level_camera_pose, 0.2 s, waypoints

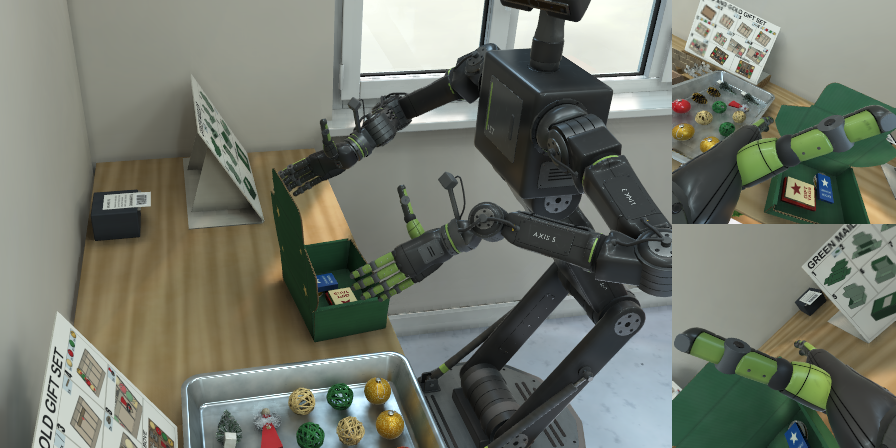R -36 777 1487, -28 33 -90, -89 27 37, 96, tips 123 3 33, 26 141 99, 4 144 111, -18 145 97, -38 123 85. L 114 797 1235, -50 58 65, 71 -16 69, 96, tips 122 -1 32, 26 -141 99, 4 -144 111, -17 -145 98, -38 -121 88. Base. Camera 1791, 1 51 86, 100 -2 0
R491694622472533410411527537096t500500500i500500500m500500500r500500500l500500500 L529699559450558565571484569096t500500500i500500500m500500500r500500500l500500500 B500500500

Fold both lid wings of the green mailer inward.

Rt499497498 L527696556438547563562480576096t500501499l500499498
